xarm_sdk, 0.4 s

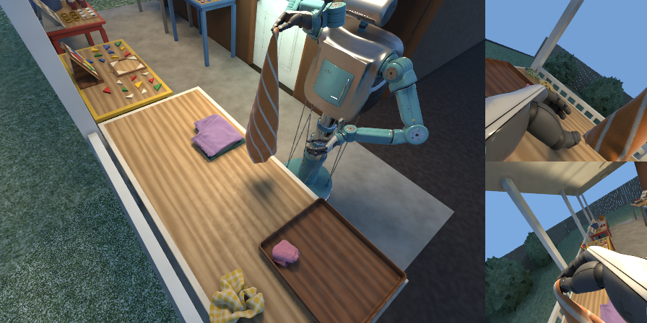R 558 -30 1576, 95 5 -30, 5 -100 0, 0, tips 15 48 124, 22 53 126, 5 44 122. L 422 173 1072, 65 -73 -20, -75 -67 0, 36, tips 15 -21 124, 21 -72 125, 4 -73 125. Base. Camera 1230 641 1970, -41 -49 -77, -80 60 4
right.set_servo_cartesian([558.2, -30.0, 1576.5, 179.9, -72.4, 3.2])
right.set_gripper_position(0)
right.move_thumb(15.4, 48.4, 123.5)
right.move_index(21.8, 52.9, 126.3)
right.move_middle(5.1, 43.9, 121.8)
left.set_servo_cartesian([421.7, 173.3, 1071.7, 178.6, -78.5, -46.8])
left.set_gripper_position(323)
left.move_thumb(15.1, -21.0, 124.1)
left.move_index(20.9, -72.3, 125.0)
left.move_middle(4.3, -72.6, 125.2)
base.move(0.0, 0.0, 0.0)

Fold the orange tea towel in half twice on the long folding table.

right.set_servo_cartesian([558.0, -29.7, 1577.4, 180.0, -72.6, 3.2])
right.move_thumb(18.5, 73.3, 110.5)
right.move_index(18.8, 30.9, 115.6)
right.move_middle(4.4, 43.0, 120.4)
left.set_servo_cartesian([421.7, 173.5, 1032.6, 178.8, -78.5, -47.0])
left.set_gripper_position(328)
left.move_thumb(14.6, -20.3, 124.7)
left.move_index(21.0, -72.6, 124.9)
left.move_middle(4.4, -73.3, 125.3)
base.move(-0.1, -0.1, 0.0)
